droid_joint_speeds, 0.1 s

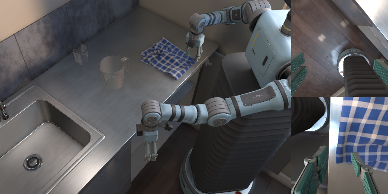R joints -8 52 131 55 -112 -17, 230 -343 993, -9 -3 -100, 76 -65 -5, 46. L joints 64 0 42 0 -106 0, 553 212 1056, 0 0 -100, 0 -100 0, 120. Torso joints 485. Camera 675 782 2090, -11 -61 -78, -99 13 4

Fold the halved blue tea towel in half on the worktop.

[0.37, 0.02, -0.34, 0.13, -0.08, -0.31, 0.61, 0.03, 0.00, -0.07, 0.00, 0.04, 0.00, 0.00, 0.000]
